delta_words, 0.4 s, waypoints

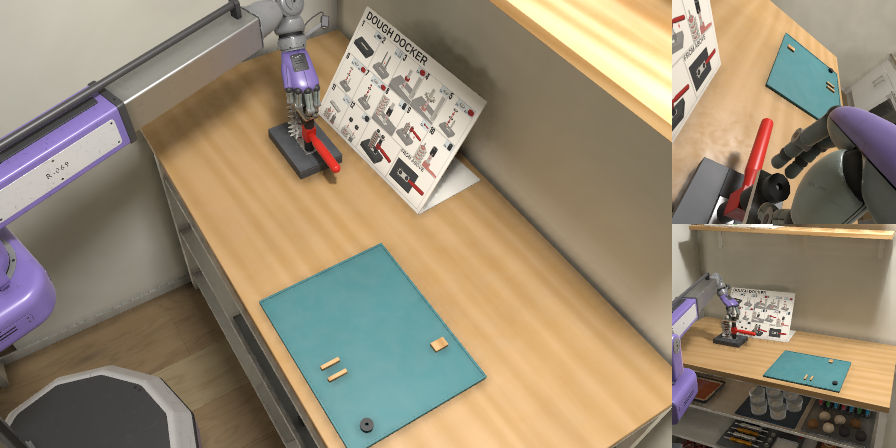R -61 1009 1160, -1 100 0, 32 0 -95, 32, tips 15 24 122, 24 71 123, 6 71 123, -9 31 78, -18 32 70. Base. Camera 1172, 0 78 63, 100 0 0

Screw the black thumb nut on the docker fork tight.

R right 0 ccw 47 open 1t500500500i500499500m500499500r500500499l500500500
